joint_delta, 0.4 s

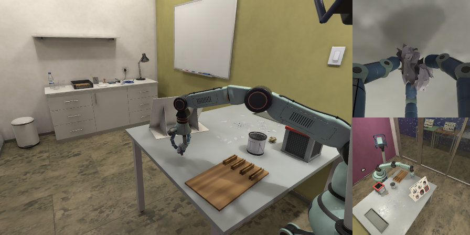R joints -28 53 44 -6 73 48, 583 311 66, 0 0 -100, 94 -33 0, 43, tips 0 -27 146, 27 15 146, -26 15 146. Torso joints 155. Base. Camera -164 864 594, 77 -53 -36, -56 -83 1

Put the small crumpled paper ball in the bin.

R499490495500516499485t500501500i495499499m504500499 B500500500
